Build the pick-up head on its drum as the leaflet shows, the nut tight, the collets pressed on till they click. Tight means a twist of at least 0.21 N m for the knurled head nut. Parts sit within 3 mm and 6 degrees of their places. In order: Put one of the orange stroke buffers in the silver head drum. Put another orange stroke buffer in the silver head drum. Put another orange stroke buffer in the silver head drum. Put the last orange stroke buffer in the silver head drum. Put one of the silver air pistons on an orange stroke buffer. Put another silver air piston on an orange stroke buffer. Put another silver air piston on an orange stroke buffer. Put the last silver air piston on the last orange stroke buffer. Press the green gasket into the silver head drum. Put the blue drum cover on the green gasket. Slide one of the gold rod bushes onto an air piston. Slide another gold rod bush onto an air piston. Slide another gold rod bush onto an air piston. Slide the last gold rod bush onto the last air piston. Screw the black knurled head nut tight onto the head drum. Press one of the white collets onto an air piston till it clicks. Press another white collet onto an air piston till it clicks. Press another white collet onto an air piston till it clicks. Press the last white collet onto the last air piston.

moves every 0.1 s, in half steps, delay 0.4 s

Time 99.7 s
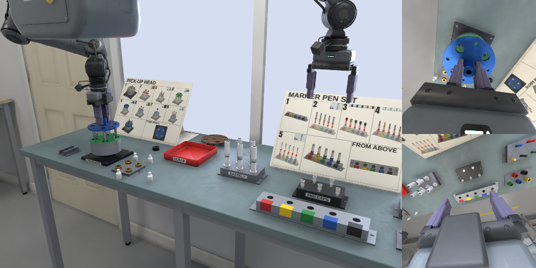C519 R590547462499600502578502437094e559438406 L401587552499600505541496591027e332496558

L500530500
L500520500
L500516500
L500510500
L500502500
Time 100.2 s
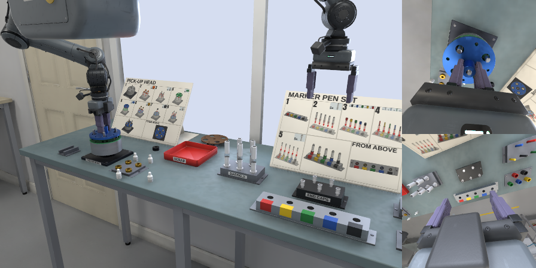C519 R590546462499600502578502437094e559438406 L401596552500600506541495591027e332500556

hold
hold
L502502500500500500514
L502502500500500500513
hold
hold
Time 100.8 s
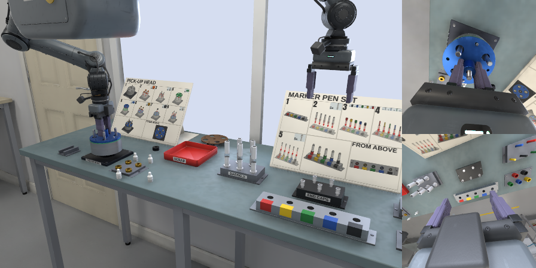C519 R590547462499600502578502437094e559438406 L401599552499600505541495591027e333502555

hold
hold
L500486500
L500460502500504500500
L504438498500510500500
L513424491500520500500
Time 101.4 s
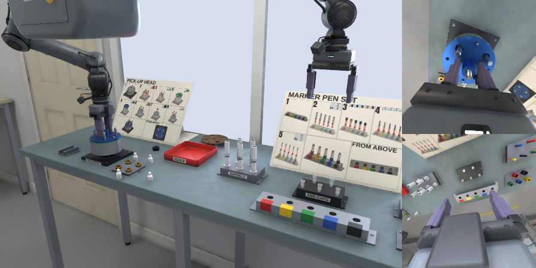C519 R590547462499600502578502437094e559438406 L401599552500600505541495591040e333502555

L528440478500526500500e524494524
L543476463500528500500e548520528
L556514452500530500500e566542525
L558544446500532500500e577548520
L554560450500534502500e579542518
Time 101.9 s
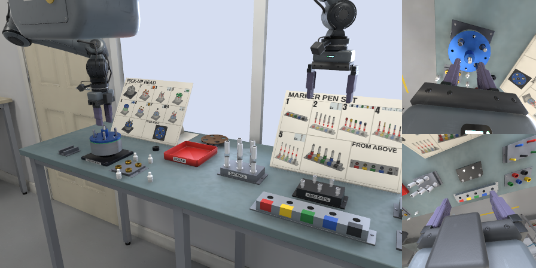C519 R590547462499600502578502437094e559438406 L403585551501600506551495586040e333498558

L552570456500534502500e573542512
L547574460500534500500
L541576461498534500500
L533570466498530500500
L526562478500524498500
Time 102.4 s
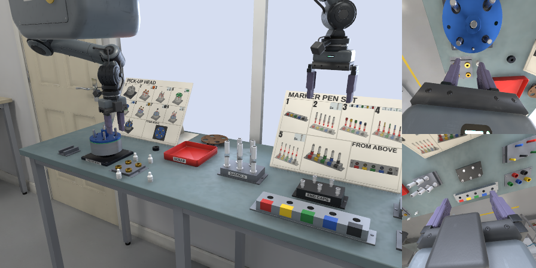C519 R590546462499600502578502437094e559438406 L418594538501600505574495567040e350507564

L513548485500516498500e510526481
L505532492500510500500
L502518496500506500500
hold
hold
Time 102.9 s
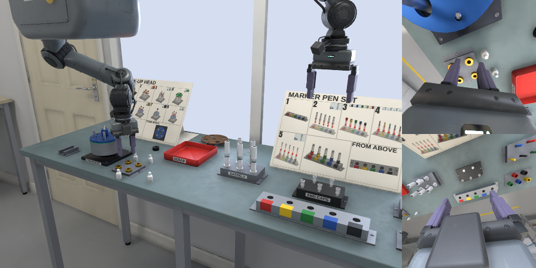C519 R590546462499600502578502437094e559438406 L428613530503600504590496544040e363519561

L500500502
hold
L502506500
L502514500502500498500
L500520500
L500518498
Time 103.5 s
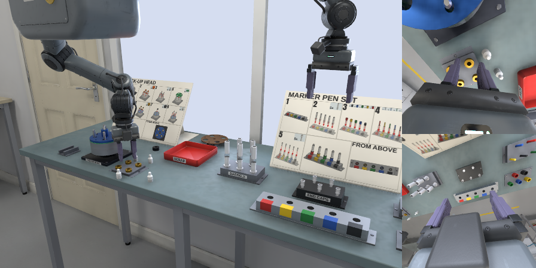C519 R590547462499600502578502437094e559438406 L428617529503600504591496541040e364521559

L502512498
hold
hold
hold
L500500500498500500460
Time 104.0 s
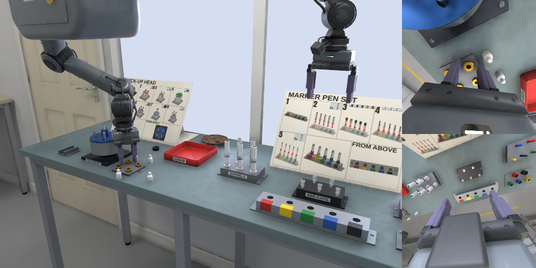C519 R590547462499600502578502437094e559438406 L429621529503600505591495541040e364522558

hold
L500500500500500500500
L500500500
hold
hold
L500486500
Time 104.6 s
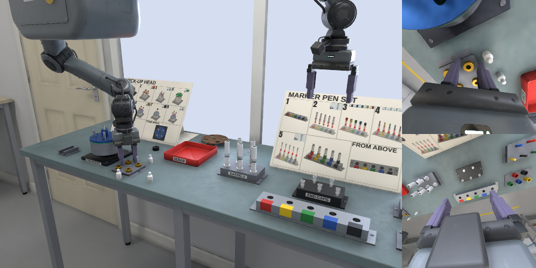C519 R590547462499600502578502437094e559438406 L429621529504600504591495541035e364523558

L500460500
L492436505
L479422514
L464416523
L452420528
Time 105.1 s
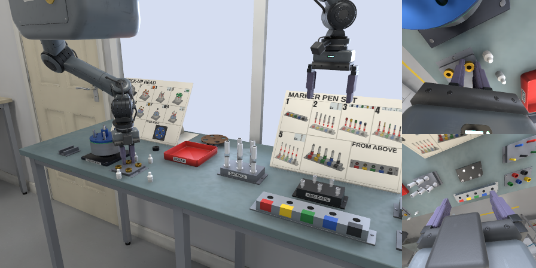C519 R590547462499600502578502437094e559438406 L429620529504600504591495541022e364522558

L443428534e453428530
L437434535500500502500e446418526
L437446537
L441464532
L454484523
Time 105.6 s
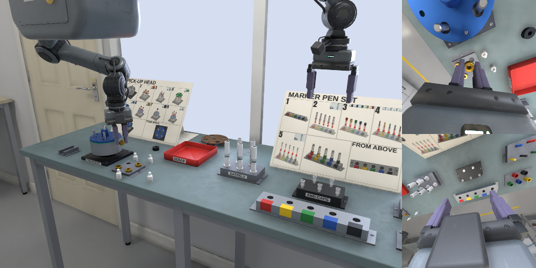C519 R590546462499600502578502437094e559438406 L422599533504600504591494541022e356512563

L473504514
L489512507
L496510504
hold
L500502500
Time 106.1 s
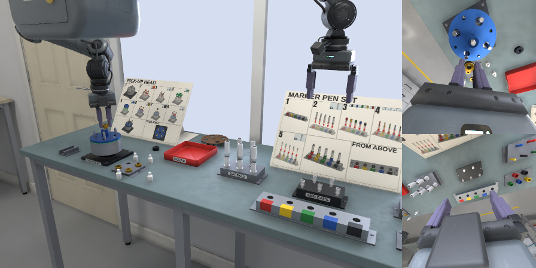C519 R590547462499600502578502437094e559438406 L406587542503600504591495541022e340494565

hold
hold
hold
L498504498
L496508494
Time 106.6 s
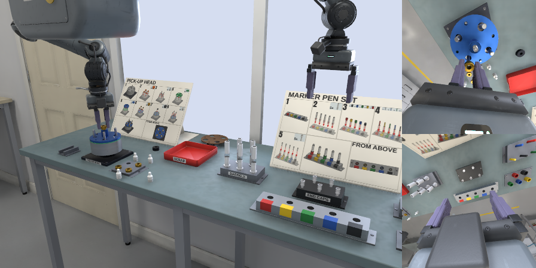C519 R590547462499600502578502437094e559438406 L404589543503600504591495541022e339493564

L498514494
L500520498
L502534500
L500544500
L500538498
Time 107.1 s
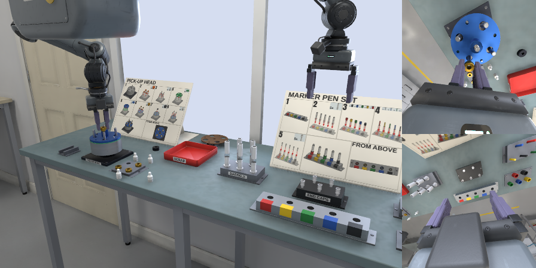C519 R590547462499600502578502437094e559438406 L404590542503600504591495541022e338494564

L500526500
L500514500
hold
hold
L500502498500500500515
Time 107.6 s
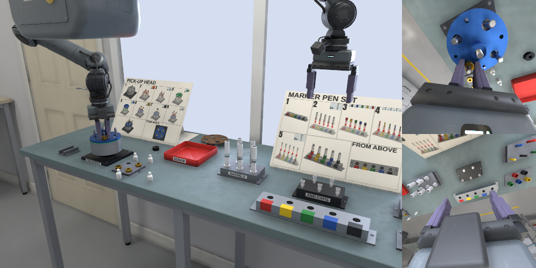C519 R590547462499600502578502437094e559438406 L404599542503600504591495541022e339498563

L500502498500500500513
hold
hold
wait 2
L502488498500496500500
L502466498500490500500
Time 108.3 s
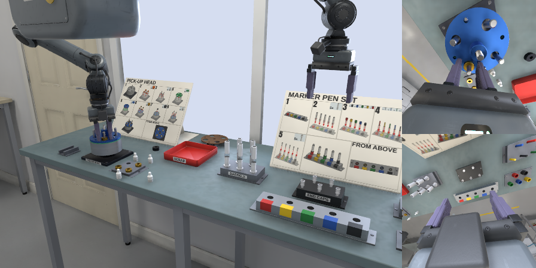C519 R590547462499600502578502437094e559438406 L404601542503600504591495541037e340499563

L509458491500484500500
L520466473500480500500
L534490454500476500500
L542520445500472500500
L543542443500468500500
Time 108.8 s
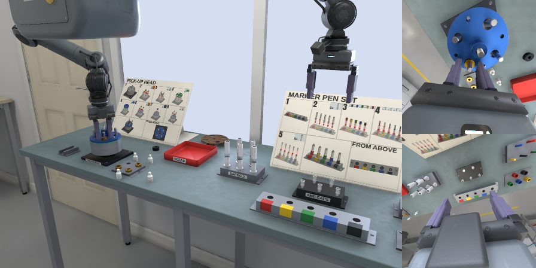C519 R590547462499600502578502437094e559438406 L404597541503600504590495544035e339497563

L540552445500466500500e555562488
L536556449500468500500
L531556456500470500500
L523554464500474500500
L516548473500478500500
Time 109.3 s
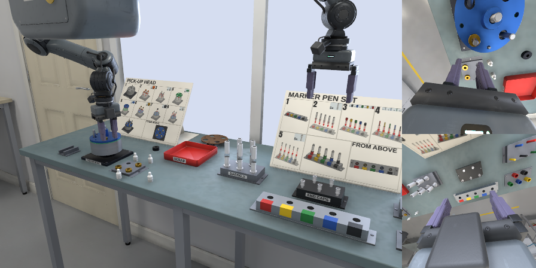C519 R590546462499600502578502437094e559438406 L413598530502600505576495565035e350508563

L509538485500484500500
L505526492500490500500
L502516500
hold
hold
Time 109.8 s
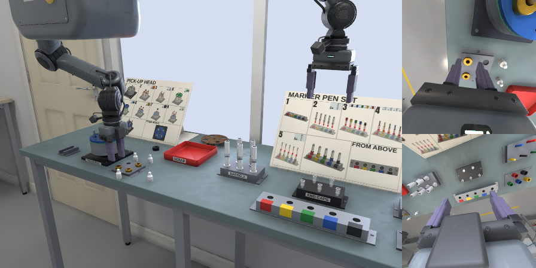C519 R590546462499600502578502437094e559438406 L420613519500600505556495583035e359522557

hold
L500508500
L500518500498500498500
L500520498
L500514498
